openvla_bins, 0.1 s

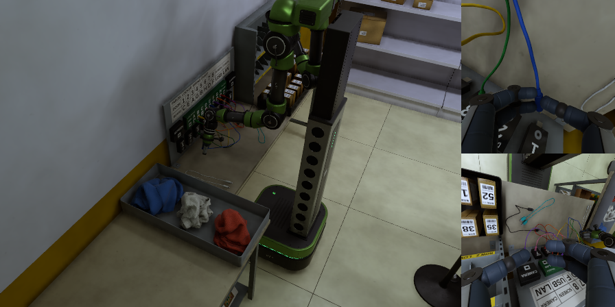R 271 -528 2275, -32 89 32, -20 27 -94, 22, tips 0 -20 130, 12 18 131, -12 19 130. L -141 -27 2133, -19 51 84, -13 84 -53, 3, tips 0 11 127, 12 -10 130, -12 -8 131. Base. Camera 1490, 1 -74 -67

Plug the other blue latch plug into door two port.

128 128 128 128 128 128 44 128 128 128 128 128 128 128 128 128 122 124 134 122 146 143 0 128 128 128 128 128 128 128 128 128 128 128 128
